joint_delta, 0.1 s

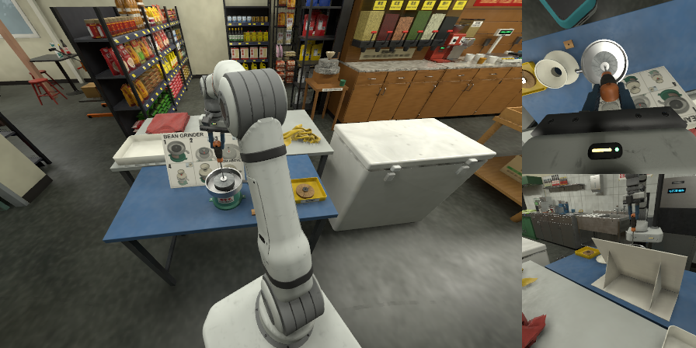R joints 5 25 83 6 72 23, 625 -30 1138, 1 9 -100, 50 86 8, 31. Torso joints 521. Camera -5 110 1558, 64 -35 -68, -48 -88 0

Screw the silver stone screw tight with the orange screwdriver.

R502502510507487545492
